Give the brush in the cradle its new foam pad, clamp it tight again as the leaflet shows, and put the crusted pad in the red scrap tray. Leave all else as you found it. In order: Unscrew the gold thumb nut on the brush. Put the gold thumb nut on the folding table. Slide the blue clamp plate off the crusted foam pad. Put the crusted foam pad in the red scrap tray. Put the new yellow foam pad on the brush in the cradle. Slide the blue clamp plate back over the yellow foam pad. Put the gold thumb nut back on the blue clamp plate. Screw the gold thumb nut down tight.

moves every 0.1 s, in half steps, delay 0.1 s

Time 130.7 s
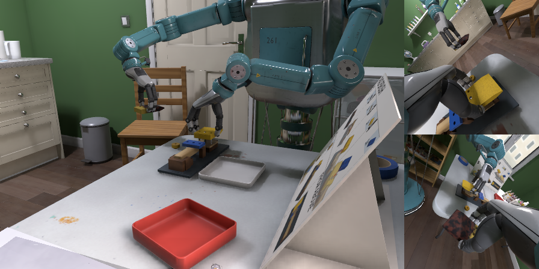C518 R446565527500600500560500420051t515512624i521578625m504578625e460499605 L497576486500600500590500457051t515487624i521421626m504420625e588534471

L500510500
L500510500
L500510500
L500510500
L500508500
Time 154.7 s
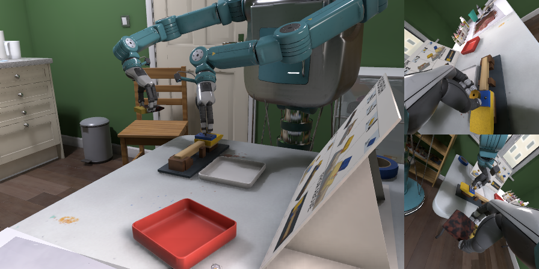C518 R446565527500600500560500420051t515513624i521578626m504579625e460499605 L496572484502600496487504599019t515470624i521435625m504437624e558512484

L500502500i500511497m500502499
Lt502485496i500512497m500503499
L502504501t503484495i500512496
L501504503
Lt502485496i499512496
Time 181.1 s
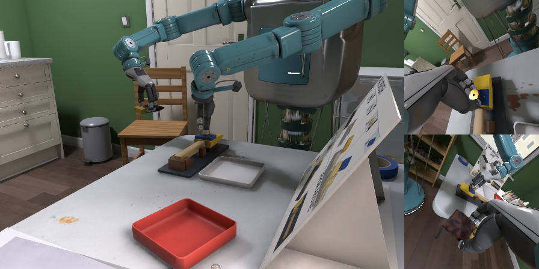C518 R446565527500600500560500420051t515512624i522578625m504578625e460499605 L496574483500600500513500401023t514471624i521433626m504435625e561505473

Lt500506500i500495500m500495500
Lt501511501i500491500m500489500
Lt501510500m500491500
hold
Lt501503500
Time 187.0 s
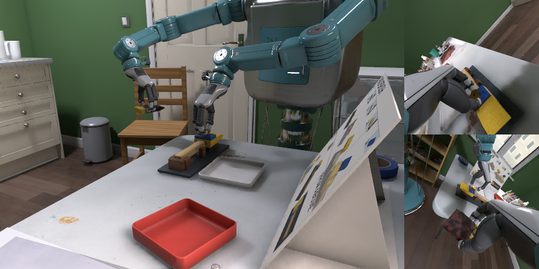C518 R446565527500600500560500420051t515512624i522578625m504578625e460499605 L496574484500600499561500579019t516470624i521435626m504437624e571513466

L503500499502560501500t501487496i499512496m500502499e533480455
L503500499502560501500t501486496m500503499
L503500499500560500500
L503500499500560500500t502485496i500513496
L503500499501562498500t502484495e519468475
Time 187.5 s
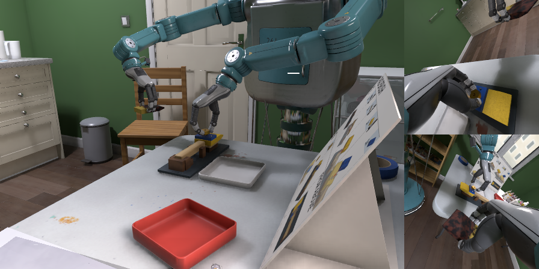C518 R445565527500600500560500420051t515512624i522578625m504578625e460500605 L496574484499600499593501536019t516470624i521435625m504437624e579509455

L503500499501562498500
L503500499501560498500t501485496i499514496
L504502500503560499500t501486496
Rt500520497 L504502500503560499500
L503502497501560498500t502488496i499513496
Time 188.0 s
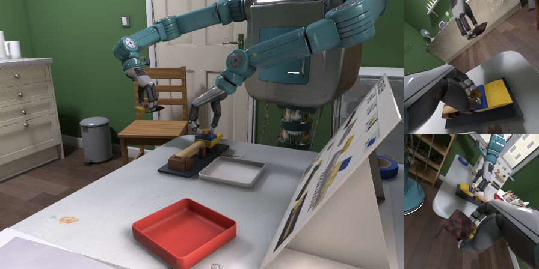C518 R445565527500600500560500420051t515512624i522578625m504578625e460499605 L496574484500600500598500481019t515469624i522434626m504436625e582500451

L503502497498558499500
L503502497500558500500t502489497
L503502499501560498500
L503500499501562498500
L502500501501562498500
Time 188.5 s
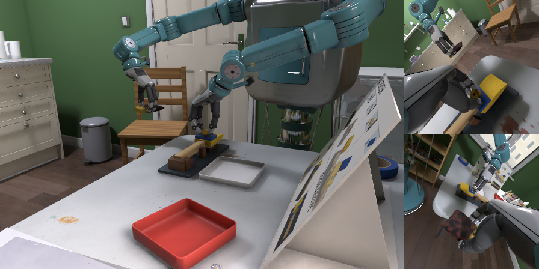C518 R445565527500600500560500420051t515512624i522578625m504578625e460499605 L496574483499600500575500434019t516469624i521434626m504436625e579501452

L502502501501562498500
L501502498501562498500
L501502498499558497500
L501502498498550499500
L501500498498540499500
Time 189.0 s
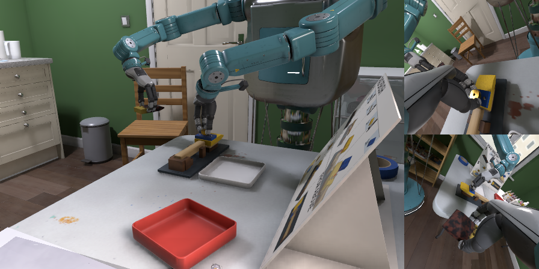C518 R445565527500600500560500420051t515512624i522578625m504578625e460499605 L496574483500600501531501405019t515470624i521435625m504437624e569506464

L501500498498530499500
L501502498498518499500
hold
hold
Li499511497m500503499
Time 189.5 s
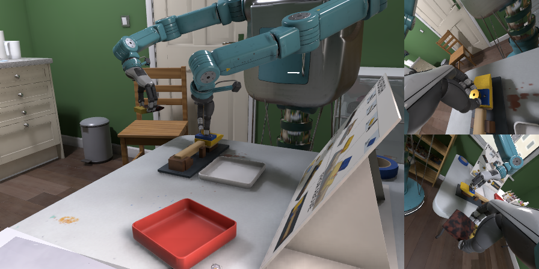C518 R445565527500600500560500420051t515512624i522578625m504578625e460499605 L496574483500600500512500401019t515470624i521435625m504437624e560505474

Lt501495499i500505499m500501500
Lt500501500i500499500m500499500
Lt500501500
Lt500502500i500499500m500498500
Lt500502500i500498500m500498500
Lt500504500i500497500m500496500
L500500500t500510500i500491499m500489500
Rt502520498i499489499 Lt500510500i500491499m501487500
Li500494499m500491500
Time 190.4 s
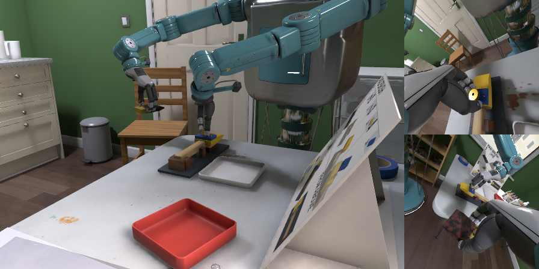C518 R446565527500600500560500420051t515512624i522578625m504578625e460499605 L496574483500600500512500401031t515475624i521429626m504430625e560505474

Li500498500m500498500
hold
hold
L500500500500492500500
L500500500500482500500
L501500498500468500500e540500445
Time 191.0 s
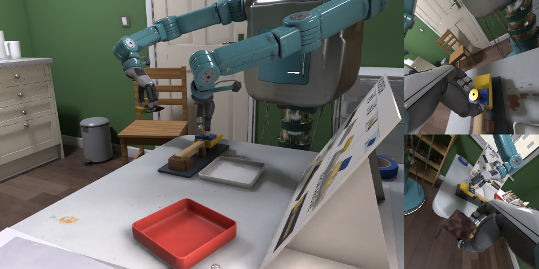C518 R445565527500600500560500420051t516513625i521578626m504578625e460499605 L496574483500600500514500401045t515483624i521423625m504423625e561505473

L501500498500456500500
L502500501500444500500
L501498503501436503500
L501498503501430503500e552482448
L502500501502428501500
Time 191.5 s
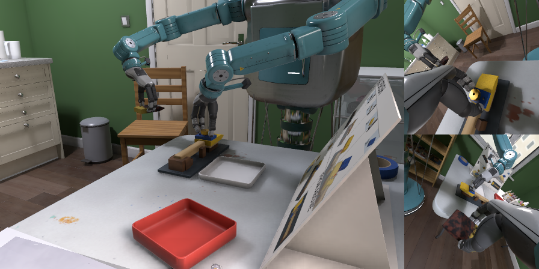C518 R445565527500600500560500420051t516513625i521578626m504578625e460499605 L496574483501600499548499412045t515483624i521423625m504423625e574505458

L501500503502432501500
L501500503502438501500
L501498503502442501500
L501500503503444499500
L499500502502446501500e506506496
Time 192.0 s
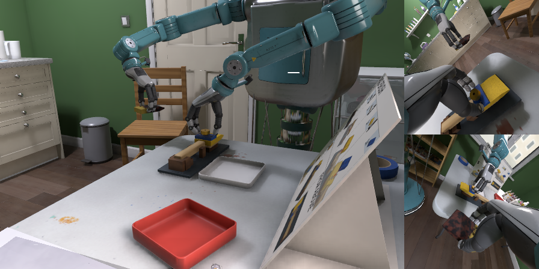C518 R445565527500600500560500420051t516513625i521578626m504578625e460499605 L497574483500600499591500459045t515483624i521423625m504423625e579495451

L499500502500440500500
L497500501500432500500
Rt500520497 L496498500499428502500
L496498500499428502500
L497500501500428500500e477530530
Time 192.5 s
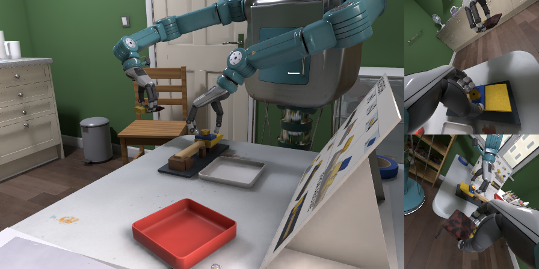C518 R446565527500600500560500420051t515513625i521578626m504578625e460499605 L497574484500600500599500514045t515483624i521423625m504423625e580502452

L497502501500428500500
L499500502498428499500
L499500502498430499500e462522545
L499500502500430500500
L497502501500428500500
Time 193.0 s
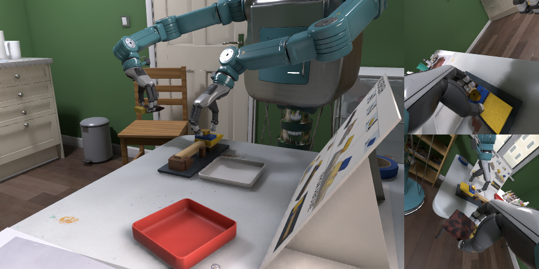C518 R445565527500600500560500420051t515513625i521578626m504578625e460499605 L496574484500600500575500566045t515483624i521423625m504423625e573509461

L497502501498428499500e457514558
L498500499498430499500
L498500499500434500500
L500500500500440500500
L500502500499452497500
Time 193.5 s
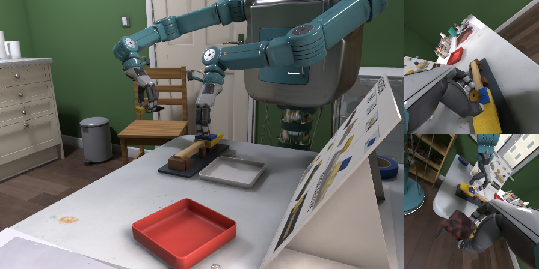C518 R445565527500600500560500420051t515513625i521578626m504578625e460500605 L495574484500600500521500598045t515483624i521423625m504423625e563513475

L500500500498466499500
L500500500500480500500
hold
L500500500
hold
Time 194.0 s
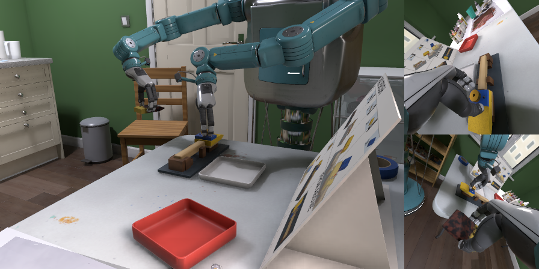C518 R446565527500600500560500420051t515513625i521578626m504578625e460499605 L495574484500600500487500599045t515483624i521423625m504423625e559514483

hold
Lt500497500i500503500m500502500
Lt500491500i500508500m500508500
Lt500488500i500511500m500511500
Lt500490500i500511500m500511500
Lt501498500i500501500m501500500
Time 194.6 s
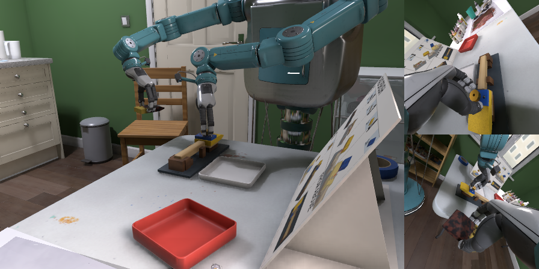C518 R446565527500600500560500420051t515513625i521578626m504578625e460500605 L495574484500600500487500599031t515476624i521430625m504429625e559514483

Lt501491498i500506499m500502500
Lt502483494i499511496m500504498
Lt502479493i499514496m500507498
L500500500500502500500
L500500500500510500500t502481494i499515496m500505499
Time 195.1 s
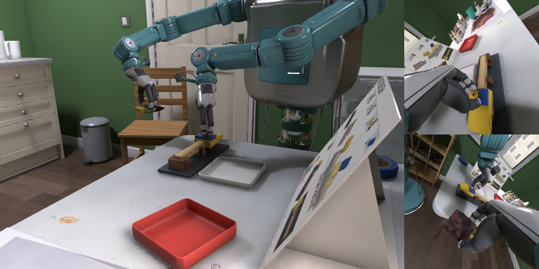C518 R446565527500600500560500420051t515513625i521578626m504578625e460500605 L495574484500600500488500599019t515469623i521434625m504435624e559514483

L500500500500518500500i499515495
L500500500500530500500m500505498e515494469
L500500500500542500500
L502500501500552500500
L502500501500558500500e536504450
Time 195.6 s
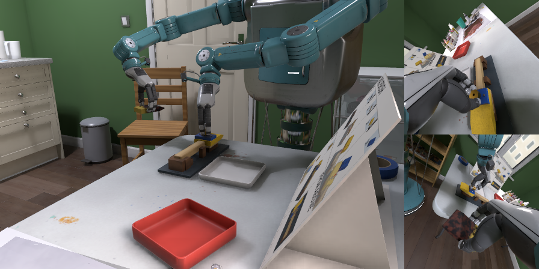C518 R445565527500600500560500420051t515513625i521578626m504578625e460499605 L495574484500600500509500600019t515469623i520434625m504436624e562513477

L500500500500562500500
L500500500502562501500
L502498501502560501500
L502500501500560500500
L503500499500560500500
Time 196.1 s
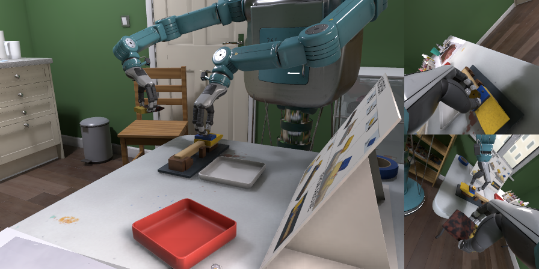C518 R446565527500600500560500420051t515513625i521578626m504578625e460500605 L496574484500600500559500581019t515469624i520435625m504436624e571513465

L503500499500560500500
L501500498501560498500
L501500498503562499500
L501500498502562501500e524472469
L501500498502560501500
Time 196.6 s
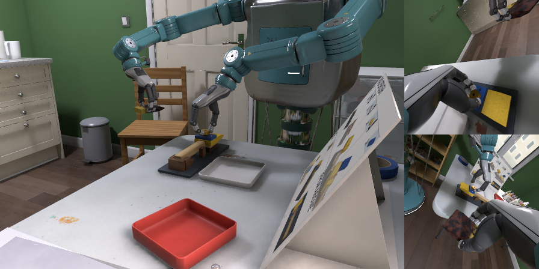C518 R445565527500600500560500420051t515513625i521578626m504578625e460499605 L496574484500600500593500538019t515469624i520434625m504436624e580509455

L501500498500560500500
L503500499500560500500
L503500499501562498500
L503500499501560498500
L501500498500558500500
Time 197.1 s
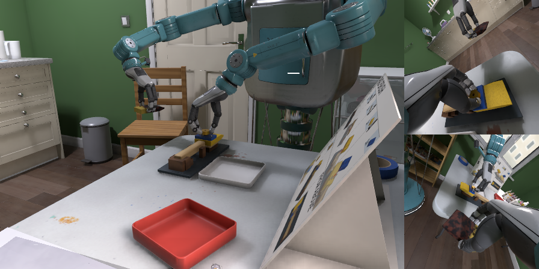C518 R445565527500600500560500420051t515513625i521578626m504578625e460500605 L496574484500600500599500483019t515469623i520434625m504436624e582500450

L502500496500558500500
L501500498500560500500
L501500498500562500500
L500500500500562500500
L500502500500564500500t500481493i500516495
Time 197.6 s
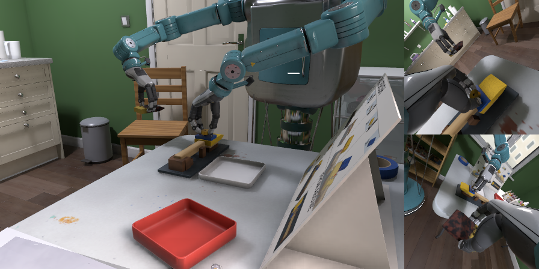C518 R446565527500600500560500420051t515513625i521578626m504578625e460500605 L496574483500600500577500436019t516469623i520434625m504436624e579502453

L500502500500564500500
L499500497500562500500
L499500497498554499500
L498500499498548499500
L500500500498536499500
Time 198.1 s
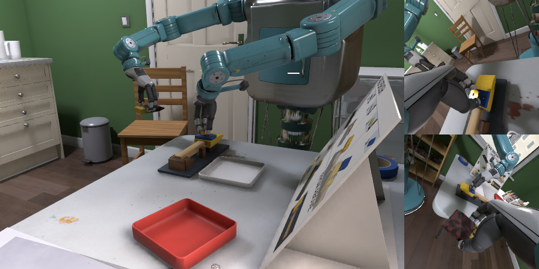C518 R445565527500600500560500420051t515513625i521578626m504578625e460500605 L496574483500600501532501405019t514469623i521434625m504435624e568506465

L500500500500526500500
L500500500499514502500
hold
L501500498498500499500
hold
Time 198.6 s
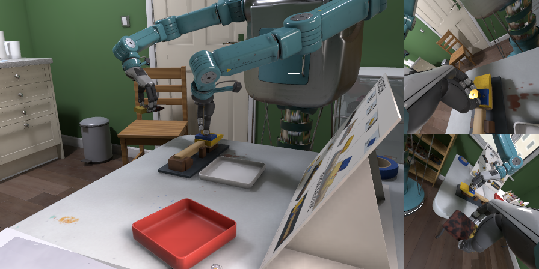C518 R445565527500600500560500420051t515513625i521578626m504578625e460500605 L496574483499600501512501401019t514469623i521435625m504435624e561506473

Lt503481494
hold
Lt502490497i499508498m500503499
Lt499500500i500501500m500501500
Lt500501500i500499500m500499500
Lt500501500i500498500m500498500
Lt500502500i500498500m500498500
Lt500502500i500498500m500497500
Lt501510500i500491500m500491500
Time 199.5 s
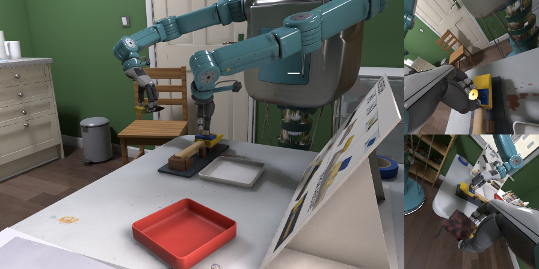C518 R446565527500600500560500420051t515513625i521578626m504578625e460500605 L496574483500600500513500401024t514471624i521431625m504433624e561505473

Lt501511501i500491500m500490501
Li500494500m500493501
hold
hold
Lt501501500
L500500500500496500500
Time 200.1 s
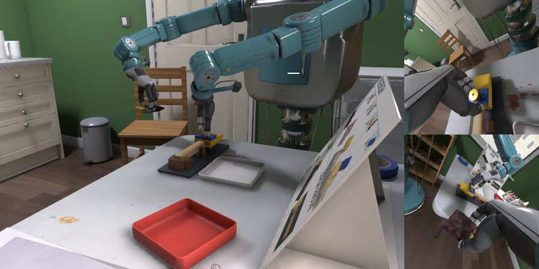C518 R446565527500600500560500420051t515513625i521578626m504578625e460500605 L496574483500600500513500401044t514483625i521423625m504423625e561505473

L500500500500486500500
L500502500500472500500e535500456
L500502500500458500500
L502500501500446500500
L502500501500436500500
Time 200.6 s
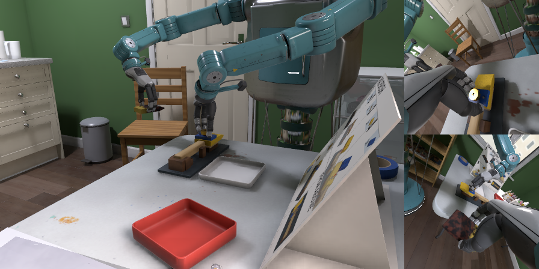C518 R445565527500600500560500420051t515513625i521578626m504578625e460499605 L496574483500600499531499405044t515483625i521423625m504423625e567506465

L502498501501430503500e554482442
L501498503501428503500
L501500503502432501500
L501500503502438501500
L501500503502442501500
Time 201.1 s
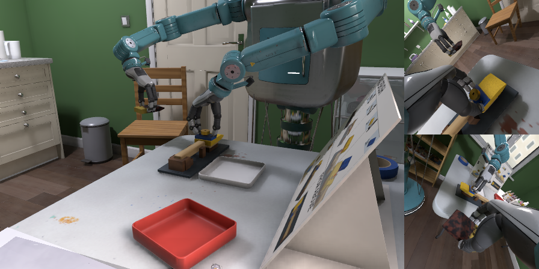C518 R446565527500600500560500420051t515513625i521578626m504578625e460499605 L496574483500600499583499444044t515483625i521423625m504423625e579500452

L501500503503444499500e503476493
L499498502503444499500
L499500502500440500500
L497500501499434502500
L496498500499430502500
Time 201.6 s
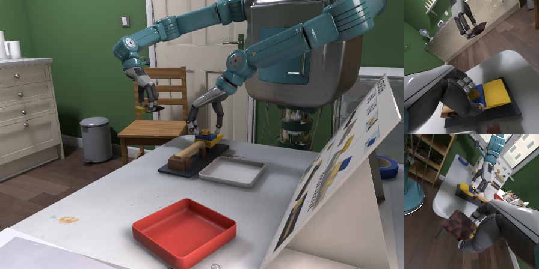C518 R445565527500600500560500420051t515513625i521578626m504578625e460499605 L497574484501600500599499486044t515483625i521423625m504423625e580497451

L496498498499428502500
L497500501500428500500e480532527
L499500502500428500500
L498500504500428500500
L497500503498428499500e462522545
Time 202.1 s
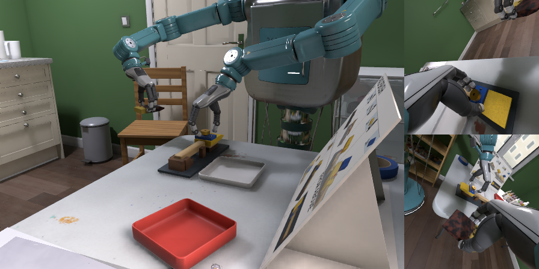C518 R446565527500600500560500420051t515513625i521578626m504578625e460499605 L496574484500600501588500548044t515483625i521423625m504423625e577507456

L497500501498428499500
L497500501498430499500
L497502501500430500500e459516557
L497500501500430500500
L498500499498432499500
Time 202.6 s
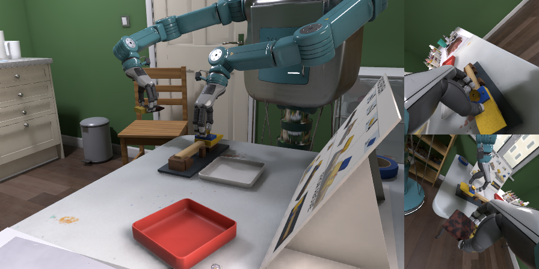C518 R446565527500600500560500420051t515513625i521578626m504578625e460499605 L495574484499600500535500594044t515483625i521423625m504423625e568513469

L500500500499440497500
L500500500500450500500
L500500500500462500500
L500502500500476500500
hold
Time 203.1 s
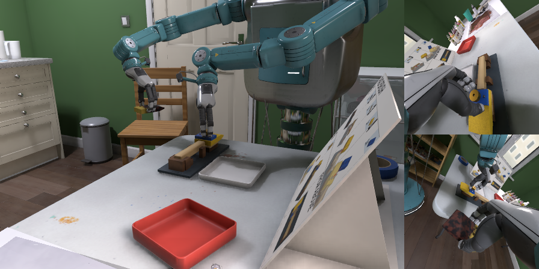C518 R446565527500600500560500420051t515513625i521578626m504578625e460499605 L495574484500600500490500599044t515483625i521423625m504423625e560514482

hold
hold
Lt500494500i500505500m501505500
Lt500489500i500511500m501511500
Lt500488500i500512500m500512500
Lt500497499i500502499m500502499
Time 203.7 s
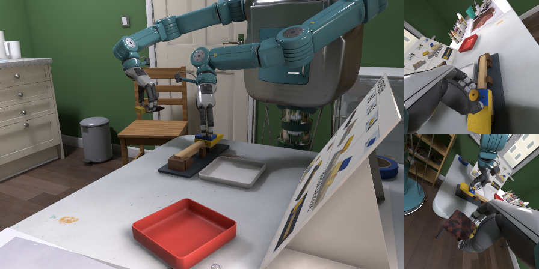C518 R446565527500600500560500420051t515513625i521578626m504578625e460499605 L495574484500600500487500599031t515476625i521430626m504430626e560514483

Lt501490497i499506498m500503498
Lt501483495i499511497m500505498
Lt502477493i499515496m500509498
hold
L500500500500504500500i500514496
L500500500500512500500t502482494i500513496m500505498
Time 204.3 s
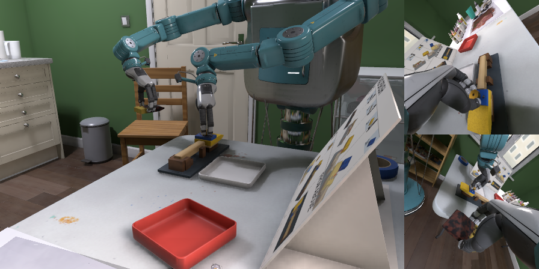C518 R446565527500600500560500420051t515513625i521578626m504578625e460499605 L495574484500600500488500599019t515469624i521435625m504436625e560514483

L500500500500522500500t502487496i500510497m500503499e510494476
L500500500500534500500
L500500500500546500500
L502500501500554500500t501486496
L504500502500558500500
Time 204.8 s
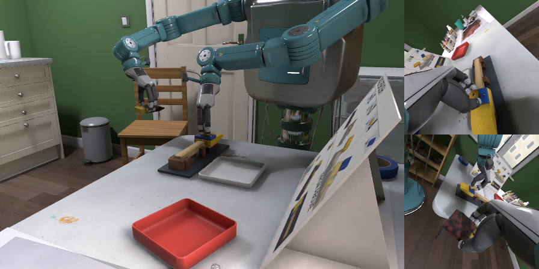C518 R445565527500600500560500420051t515513625i521578626m504578625e460499605 L495574484500600500512500599019t516470624i521434625m504436625e563514477

L504500502500560500500e539506451
L503500499500562500500
L503500499500562500500
L501500498500560500500t500484495i499512497m501504499
L501500498503560499500t500482494i499514496m501505498
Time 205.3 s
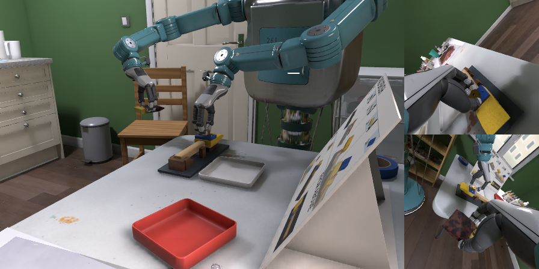C518 R446565527500600500560500420051t515513625i521578626m504578625e460500605 L496574484500600499557501582019t516469624i522434625m504436625e572513464

L501500498503560499500t501481494e531478461
L501500498500560500500t501480493i499515495m500506498
L501500498500560500500
L501500498502560501500e520472472
L501500498502560501500
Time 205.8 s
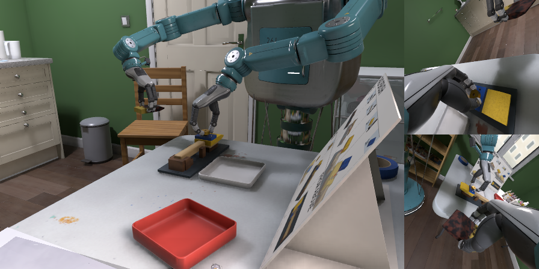C518 R445565527500600500560500420051t515513625i521578626m504578625e460499605 L496574484500600499594500535019t516469624i521435625m504436625e580509455

L503500499501562498500
L503500499501562498500
L503500499501560498500
L503500497500560500500
L502502496500558500500
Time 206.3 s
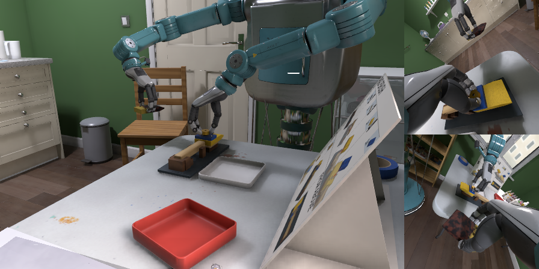C518 R445565527500600500560500420051t515513625i521578626m504578625e460500605 L496574484500600500599500485019t515469624i521434625m504436625e581500450

L500502496500558500500t501482494
L499500497501560498500
L501500498501562498500
L501500498501562498500
L501500498500562500500
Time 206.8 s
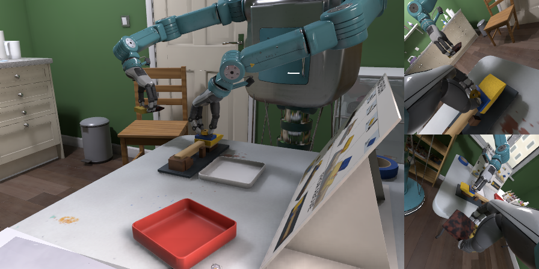C518 R446565527500600500560500420051t515513625i521578626m504578625e460500605 L496574483500600500578500437019t516469624i521434625m504436625e579503453

L501500498500562500500
L501500498500560500500
L499500497498554499500
L498502499498544499500
L500500500498532499500t500487496i499511497m501504498
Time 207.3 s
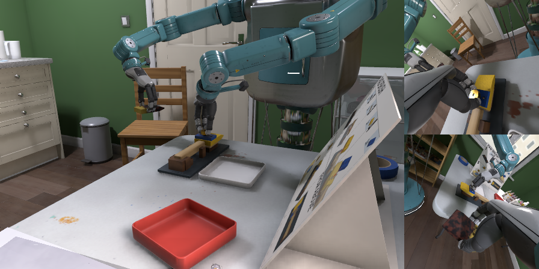C518 R445565527500600500560500420051t515513625i521578626m504578625e460499605 L496574483500600501530501404019t515469624i521434625m504436625e567506465

L500500500498522499500t500489497i500510498m501503499
hold
L500500500500504500500t501488496i500510497
hold
hold
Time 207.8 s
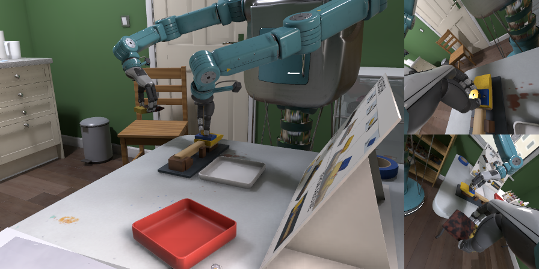C518 R445565527500600500560500420051t515513625i521578626m504578625e460499605 L496574483500600500512500401020t515470624i522435625m504435625e561505474

Lt501490498i499507498m500503499
Lt500496499i500503499m500501499
Lt500501500i500499500m500499500
hold
Lt500502500i500498500m500498500
Lt500502500i500498500m500497500
Lt500505500i500496500m500495500
Lt500510500i500491500m500490500
hold
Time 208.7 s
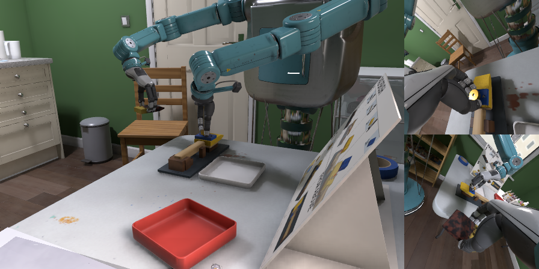C518 R446565527500600500560500420051t515513625i521578626m504578625e460500605 L496574483500600500512500401027t515473624i521431625m504431625e561505474

hold
Lt501503500
hold
hold
L500500500500492500500
L500500500500480500500
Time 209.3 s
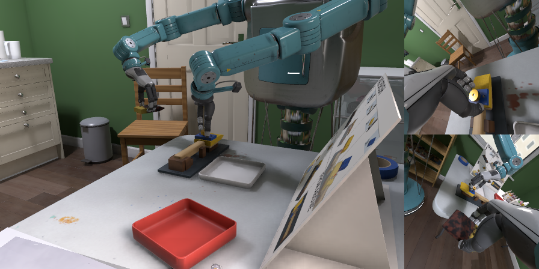C518 R446565527500600500560500420051t515513625i521578626m504578625e460500605 L496574483500600500512500401044t515483624i522423625m504423625e561505474

L501502498500466500500e542500446
L502502501500454500500
L502500501500444500500
L502498501500434500500
L500498500500430500500
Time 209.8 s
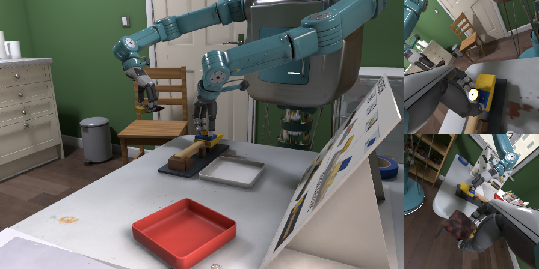C518 R445565527500600500560500420051t515513625i521578626m504578625e460499605 L496574483500600499544499410044t515483624i522423625m504423625e571506461

L501498503502428501500e536468459
L501500503502434501500
L501500503502440501500
L501500503502442501500e503466488
L501498503502442501500
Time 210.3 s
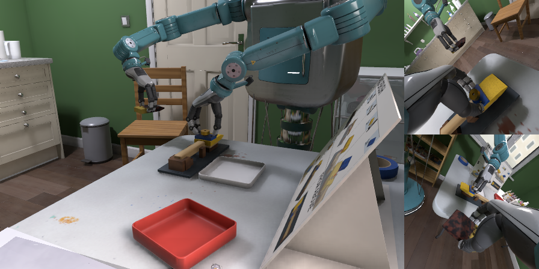C518 R446565527500600500560500420051t515513625i521578626m504578625e460499605 L497574483501600499587499451044t515483624i522423625m504423625e579498452

L500500504502442501500
L498500504500438500500
L497500501500432500500
L496498500499428502500
L496500500499428502500
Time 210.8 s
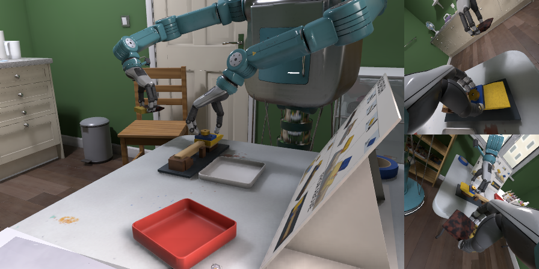C518 R446565527500600500560500420051t515513625i521578626m504578625e460499605 L497574484501600500600499503044t515483624i522423625m504423625e581500451

L497500501499428502500e475530531
L497500501500428500500
L497500501498428499500
L497502501498428499500
L499500502500428500500e460518551
